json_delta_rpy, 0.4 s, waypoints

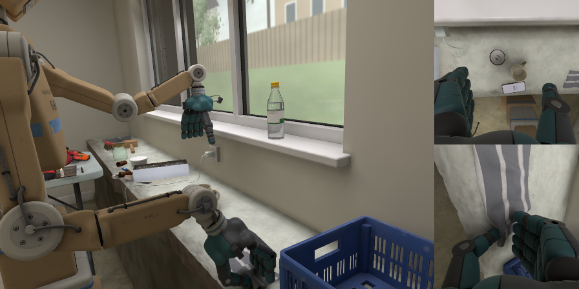R 498 -427 38, 49 -8 -87, 86 -12 50, 25, tips 0 -27 180, 43 24 183, 14 24 183, -14 24 183, -43 24 183. L 659 156 304, -1 0 -100, 0 -100 0, 156, tips 0 97 180, 43 -93 183, 14 -93 183, -14 -93 183, -43 -93 183. Camera 101 -1009 547, 47 86 -22, 87 -49 -6

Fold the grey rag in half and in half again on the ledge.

{"right": {"position": {"x": -33.4, "y": 6.2, "z": 48.2}, "rotation": {"roll": 1.1, "pitch": 6.0, "yaw": -0.9}, "grip": 0.29, "thumb": {"thumb_x": 0.0, "thumb_y": -10.5, "thumb_z": 0.1}, "index": {"index_x": 0.0, "index_y": 9.0, "index_z": 0.0}, "middle": {"middle_x": 0.0, "middle_y": 9.0, "middle_z": 0.0}, "ring": {"ring_x": 0.0, "ring_y": 9.0, "ring_z": 0.0}, "little": {"little_x": 0.0, "little_y": 9.0, "little_z": 0.0}}, "left": {"position": {"x": -0.4, "y": 0.0, "z": 0.4}, "rotation": {"roll": -0.1, "pitch": -0.2, "yaw": 0.0}}}
